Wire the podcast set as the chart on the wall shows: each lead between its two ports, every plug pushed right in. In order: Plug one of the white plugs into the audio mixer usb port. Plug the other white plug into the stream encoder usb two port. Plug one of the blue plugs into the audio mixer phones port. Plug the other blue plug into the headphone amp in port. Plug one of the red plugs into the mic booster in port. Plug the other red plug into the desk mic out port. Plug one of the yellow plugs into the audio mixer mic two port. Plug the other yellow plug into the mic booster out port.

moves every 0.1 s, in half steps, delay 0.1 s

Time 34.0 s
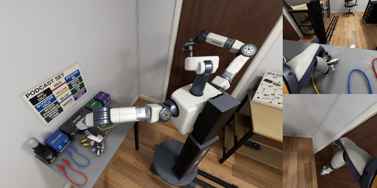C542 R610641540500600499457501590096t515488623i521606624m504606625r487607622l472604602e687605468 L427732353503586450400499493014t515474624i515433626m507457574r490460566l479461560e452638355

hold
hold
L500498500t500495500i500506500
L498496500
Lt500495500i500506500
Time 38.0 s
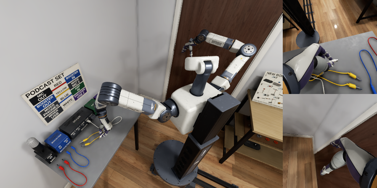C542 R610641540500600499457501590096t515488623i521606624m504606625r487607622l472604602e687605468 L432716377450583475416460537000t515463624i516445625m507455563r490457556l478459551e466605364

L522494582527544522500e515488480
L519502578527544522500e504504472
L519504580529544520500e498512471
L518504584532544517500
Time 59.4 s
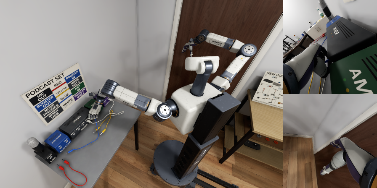C542 R610641540500600499457501590096t515488623i521606624m504606625r487607622l472604602e687605468 L401727420486597480535524591000t516463605i519444607m506455563r489457556l478459551e455633404

L480500511
hold
hold
L493500505
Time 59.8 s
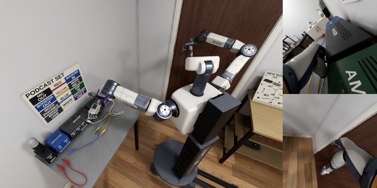C542 R611641539500600499457501590096t515488623i521606624m504606625r487607622l472604602e687605468 L400728421486597480534524591000t515463605i519444607m506455563r489457556l478459551e455634405

L498500502
L502500498
L507502497t506486494i504517487
hold
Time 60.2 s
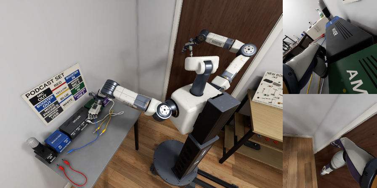C542 R610641540500600499457501590096t515488623i521606624m504606625r487607622l472604602e687605468 L400728421485597480535524591000t517464605i519444607m506455563r489457556l478459551e455633404

L502500498
hold
hold
L500500500t502492497i502509494
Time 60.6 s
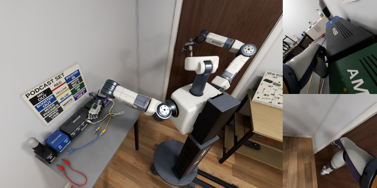C542 R610641540500600499457501590096t515488623i521606624m504606625r487607622l472604602e687605468 L400728421486597480535524591000t517464606i519444607m506455563r489457556l478459551e455633404

L498498500t500499500i500501500
L500490502t500502500i499498500
L506480501t500504501i499496500
L516464498t500505500i499493499m500501503r500501502l500500501
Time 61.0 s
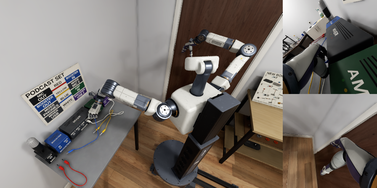C542 R610641540500600499457501590096t515488623i521606624m504606625r487607622l472604602e687605468 L400726421486597480535524591002t517466606i519442608m506455563r489457556l478459551e455633404

L523454493t500503500i499494500m500501506r500501504l500501504
L524458491m500500506l500501503
L520472491m500500506r500501506l501502505
L509488495500500500500m500501505l501500503
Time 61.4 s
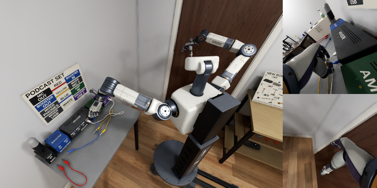C542 R610641540500600499457501590096t515488623i521606624m504606625r487607622l472604602e687605468 L405718420486597481535523591009t517470606i518436607m506455569r490459560l478460554e457626400

Lm500500502r500501505l500500503
L500500500m500500502r500500502l500500502
Lr500500502l501501502
hold
R500502500 Lm500500501
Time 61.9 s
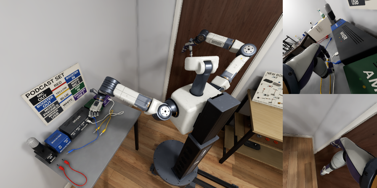C542 R610641540500600499457501590096t515488623i521606624m504606625r487607622l472604602e687605468 L406717419485597481535523591009t517470606i518436608m506456573r490460566l479461559e457624399

R500508500e500508500 Le501506494
R500514500e500516500 L500498502e501508492
R500518500e500520500 Le503508492
R500522500e500524500 Le505510493
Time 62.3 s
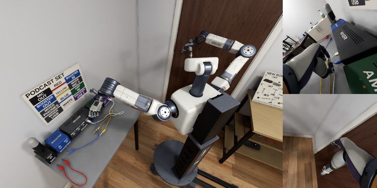C542 R610643540500600499457501590096t515488623i521606624m504606625r487607622l472604602e687606468 L406716419485597481535523591009t517470606i518436608m506456574r490460566l479461559e457625398

R500528500e500528500 Le505512491
R500532500e500532500 Le506514489
R500534500e500536500 Le508516489
R500538500e500540500 Le508520487
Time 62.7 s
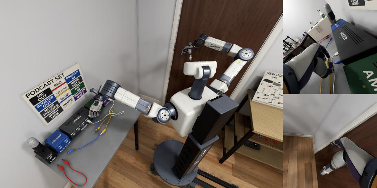C542 R610650540500600499457501590096t515488623i521606624m504606625r487607622l472604602e687614468 L406717419485597481535523591009t517470606i518436608m507456574r490460566l479461559e458628395

R500540500e500540500 Le508520487
R500542500e500538500 Le508520487
R500544500e500540500 Le508520489
R500542500e500540500 Le510520489
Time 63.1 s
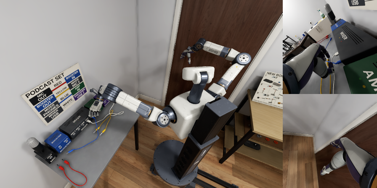C542 R610660540500600499457501590096t515488623i521606624m504606625r487607622l472604602e687623468 L406716419486597481535523591009t517470606i518436608m506456574r490460566l479461559e460633392

R500542500e500540500 L500500500e510522489
R500542500e500542500 Le510522489
R500540500e500542500 Le510524489
R500538500e498540500 Le509524491
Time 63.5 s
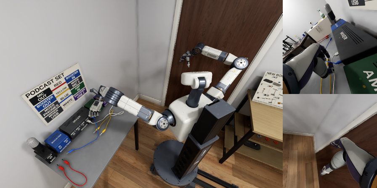C542 R610669540500600499457501590096t515488623i521606624m504606625r487607622l472604602e687632468 L406716419485597481535523591009t517470606i518436608m506456574r490460566l479461559e462638390

R500534500e498538500 Le509524491
R500530500e498534500 Le509522493
R500526500e498528500 Le507518495
R500520500e500522500 L500502500e505514497
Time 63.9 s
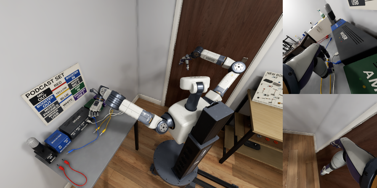C542 R610675540500600499457501590096t515488623i521606624m504606625r487607622l472604602e687638468 L406716419486597481535523591009t517470606i518436608m506456574r490460566l479461559e464642389

R500516500e500518500 Le505512497
R500512500e500512500
R500508500
hold
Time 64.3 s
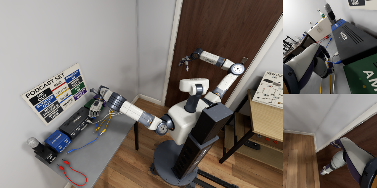C542 R610678540500600499457501590096t515488623i521606624m504606625r487607622l472604602e687642468 L406716419485597481535523591009t517470606i518436608m507456574r490460566l479461559e465644388

hold
L498502498t500502500i500499500
L494502487502494500500t500503500i500498500
L488502472504488501500
L477502448506476501500
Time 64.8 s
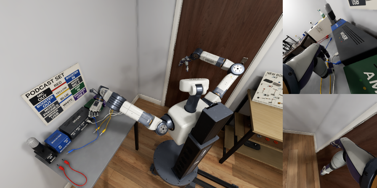C542 R610678540500600499457501590096t515488623i521606624m504606625r487607622l472604602e687642468 L405717418486597481533523591011t517471606i518435608m506456574r490460566l479461559e464644387

L466502426508466501500
L459502409510460501500
L454502402510456503500
L454502400510454503500
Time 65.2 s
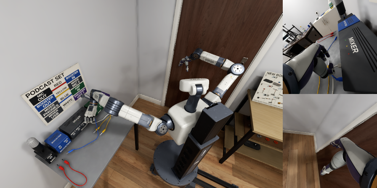C542 R610678540500600499457501590096t515488623i521606624m504606625r487607622l472604602e687642468 L399717403489598484511518598012t517472606i518434608m506456574r490460566l479461559e461648380

L456502399509454505500
L457502397509456507500
L456502399509456507500
L457508407509456507500
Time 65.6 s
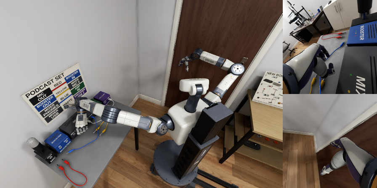C542 R610678540500600499457501590096t515488623i521606624m504606625r487607622l472604602e687642468 L389717381490599488477510597012t517472606i518434608m506456574r490460566l479461559e458655371

L460518413507458507500
L466534426505462507500
L475546440503468507500
L484540459501478506500
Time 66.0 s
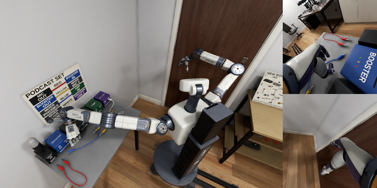C542 R610678540500600499457501590096t515488623i521606624m504606625r487607622l472604602e687642468 L381721362489599491447502585012t517472606i518434608m506456574r490460566l479461559e453666370

L489526476501488504500
L496512489
L498504498
hold
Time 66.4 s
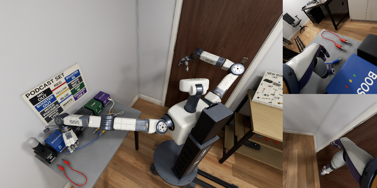C542 R610678540500600499457501590096t515488623i521606624m504606625r487607622l472604602e687642468 L378728356488599491438499579012t517472606i518434608m506456574r490460566l479461559e450673371

hold
L498508498
L496516497500498500500
L495528495
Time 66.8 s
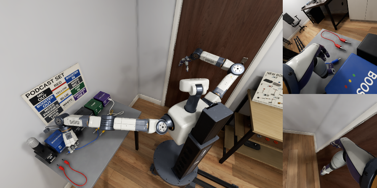C542 R610678540500600499457501590096t515488623i521606624m504606625r487607622l472604602e687642468 L378729356487599491438499579012t517472606i518434608m506456574r490460566l479461559e450674371

L495534495
L495532495
L496526497
L498520498
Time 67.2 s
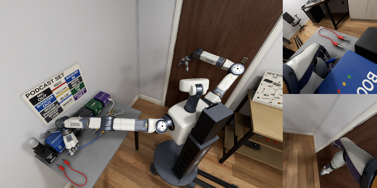C542 R610678540500600499457501590096t515488623i521606624m504606625r487607622l472604602e687642468 L377735355488599491438499578012t517472606i518434608m506456574r490460566l479461559e449679373

L498514498
hold
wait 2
Lt500495500i500505500
hold
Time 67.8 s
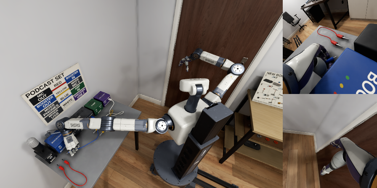C542 R610678540500600499457501590096t515488623i521606624m504606625r487607622l472604602e687642468 L377738355487599491438499578012t517472606i518434607m506456574r490460566l479461559e449680373

Li500505500
Li500505500
hold
Lt500498500i500505500
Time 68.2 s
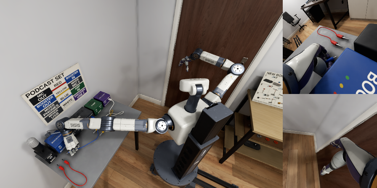C542 R610678540500600499457501590096t515488623i521606624m504606625r487607622l472604602e687642468 L377738355487599491438499578005t517468606i518440608m507456574r490460566l479461559e449680373

Lt500497500i500505500
Lt500499500i500500501
Lt501495497i501505497m500500499r500500498l500500499
Lt502488493i503511492m500500497r500500497l500500497
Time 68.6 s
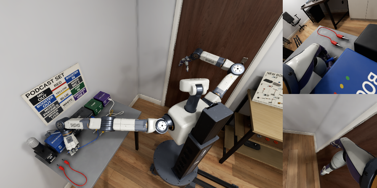C542 R610678540500600499457501590096t515488623i521606624m504606625r487607622l472604602e687642468 L377737354487599491438499578002t517467606i518443608m507456574r490460566l479461559e449680373

Lt502483490i503516489l501500497
Lt502485492m500500497r500500497
Lt503484492i498515492m500500497r500500497l501499498
Li501515491m500500497l501500498
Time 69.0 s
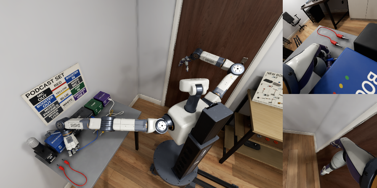C542 R610678540500600499457501590096t515488623i521606624m504606625r487607622l472604602e687642468 L377738354488599491438499578000t516464604i521445606m507456571r490460563l479461556e449681373

Lm500500497r500500497l500500498
L500498502t505484491i503516490m500500497l500500498
L500490500
L502478498m500500497r500499497l500499498
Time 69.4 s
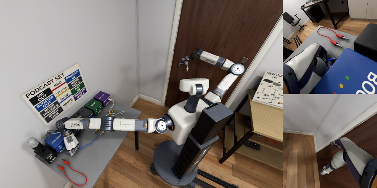C542 R610678540500600499457501590096t515488623i521606624m504606625r487607622l472604602e687642468 L377738355488599491438499578000t516464605i519445607m507456567r490460560l479461554e449680373

L508464501500504500500
L516454504500508500500
L523452505500510500500m500499498r500499499l500499499
L529450506500512500500e526432461
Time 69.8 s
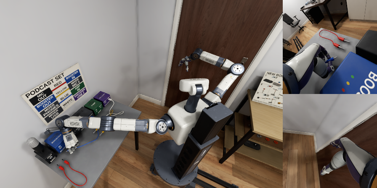C542 R610678540500600499457501590096t515488623i521606624m504606625r487607622l472604602e687642468 L379729355487599491441499581000t518465605i519445607m507456564r490459557l478460552e452670367

L541444512500514498500e539418467
L555436514500518498500r500499499e548410465
L564432520500520498500
L568434522500520498500
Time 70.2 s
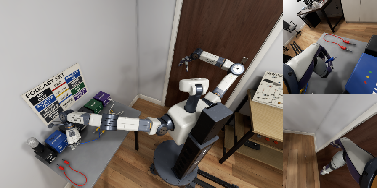C542 R610678540500600499457501590096t515488623i521606624m504606625r487607622l472604602e687642468 L389717358486599493451499587000t518465605i519445607m507455562r490458556l478459551e461652359

L566442534501520496500
L564452544501520496500
L565454552500520498500
L567454554500520498500
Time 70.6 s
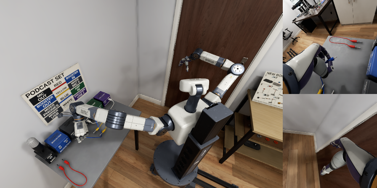C542 R610678540500600499457501590096t515488623i521606624m504606625r487607622l472604602e687642468 L403705366487599495465500594000t518465605i519445608m507455562r490458556l478459551e473639354

L565456554501520496500e535470485
L563460556503522496500
L558468559503520496500
L555476563500520498500
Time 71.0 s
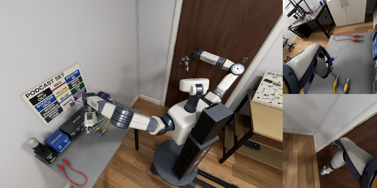C542 R610678540500600499457501590096t515488623i521606624m504606625r487607622l472604602e687642468 L415697376487599497478500598000t518465605i519445608m507455562r490458556l478459551e479634352

L554486571500520498500
L551494578501522496500
L549498582501522496500e491500523
L549500580500520498500e485506522
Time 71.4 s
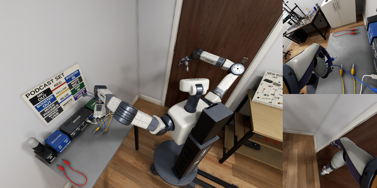C542 R610678540500600499457501590096t515488623i521606624m504606625r487607622l472604602e687642468 L427693391488599499494500600000t518465605i519445608m507455562r490458556l478459551e482629355

L539510577500520498500
L528522573500522498500
L509542562501520496500
L488558553503520496500e466524535
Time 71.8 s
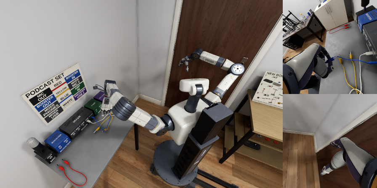C542 R610678540500600499457501590096t515488623i521606624m504606625r487607622l472604602e687642468 L436696410489599500512501599000t518465605i519445608m507455562r490458556l478459551e478630365

L475568547502520498500e459534532
L470574542500520498500
L470576542500520498500
L472572542500520500500e459542530
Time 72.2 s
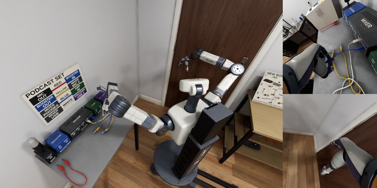C542 R610678540500600499457501590096t515488623i521606624m504606625r487607622l472604602e687642468 L432710419492600502525500597000t518465605i519445608m507455562r490458556l478459551e472635371

L470562538502516500500e460546526
L467554532502512500500e471536530
L464540527
L462526525
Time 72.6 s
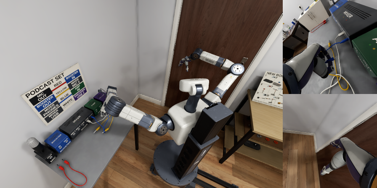C542 R610678540500600499457501590096t515488623i521606624m504606625r487607622l472604602e687642468 L425724427493600503536500593000t518465605i519445608m507455562r490458556l478459551e464644379

L463514519t502484491i504516488r499499500
L470508514
L478502509
L487500506
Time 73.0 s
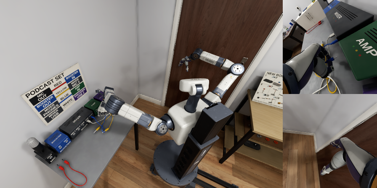C542 R610678540500600499457501590096t515488623i521606624m504606625r487607622l472604602e687642468 L417728432492600503537500593000t518465605i519445607m507455562r490457556l478459551e462648386

hold
L498500502
hold
hold
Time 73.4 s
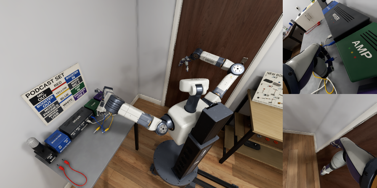C542 R610678540500600499457501590096t515488623i521606624m504606625r487607622l472604602e687642468 L416728433492600503537500593000t518465605i519445607m507455562r489457556l478459551e462648386

L505500497
L511500494
L520500489500498500500
L524498487500494500500
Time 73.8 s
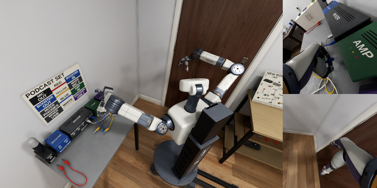C542 R610678540500600499457501590096t515488623i521606624m504606625r487607622l472604602e687642468 L417728432492600503537500593000t518465605i519445607m507455562r489457556l478459551e462648386

L522496487500486500500
L518494490500478500500
L515494492498472500500
L513494494500468498500
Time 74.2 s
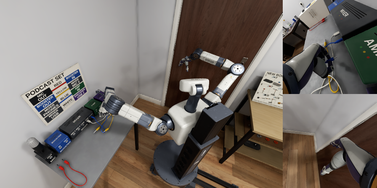C542 R610678540500600499457501590096t515488623i521606624m504606625r487607622l472604602e687642468 L421727429491600503527500596000t518465605i519445607m507455562r489457556l478459551e463646384

L511496496500466498500
L511496496500466500500
L511494496500468500500
L511492496500472500500
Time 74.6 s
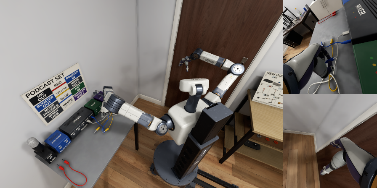C542 R610678540500600499457501590096t515488623i521606624m504606625r487607622l472604602e687642468 L424726428492600500503500600000t518465605i519445607m507455562r489457556l478459551e463647387

L507494495500480500500
L505496497500486500500
hold
hold
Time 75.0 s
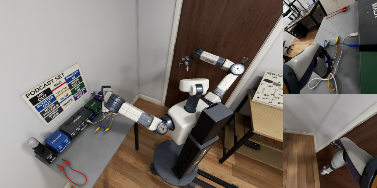C542 R610678540500600499457501590096t515488623i521606624m504606625r487607622l472604602e687642468 L426725427491600499486500599000t518465605i519445607m507455562r489457556l478459551e463647387

hold
L498500502500506500500
L493502503500512500500
L489504506500520502500
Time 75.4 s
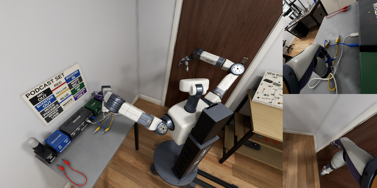C542 R610678540500600499457501590096t515488623i521606624m504606625r487607622l472604602e687642468 L426725427492600499489500599000t518465605i519445607m507455562r489457556l478459551e463647387

L487506506499528504500
L485504508501532504500
L485504508501532504500
L485506508501532504500t502484492
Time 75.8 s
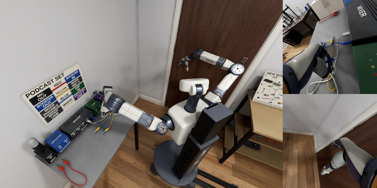C542 R610678540500600499457501590096t515488623i521606624m504606625r487607622l472604602e687642468 L423726428490599501506500600000t518465605i519445607m507455562r489457556l478459551e463646387

L485506508500532502500
L483504508500530502500
L483504506501528504500
L483504508501522504500
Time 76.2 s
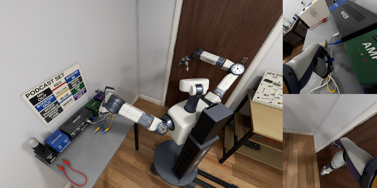C542 R610678540500600499457501590096t515488623i521606624m504606625r487607622l472604602e687642468 L419727431488599504532500595000t518465605i519445607m507455562r489457556l478459551e463646384

L483504508500516502500
L487502508
L491500505502502500500
hold
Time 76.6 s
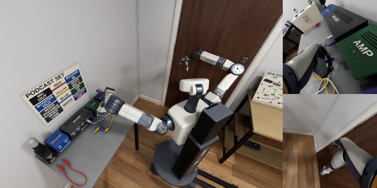C542 R610678540500600499457501590096t515488623i521606624m504606625r487607622l472604602e687642468 L416728432487599506541500591000t518465605i519445607m507455562r489457556l478459551e463646384

hold
hold
hold
L498500502
L493500503
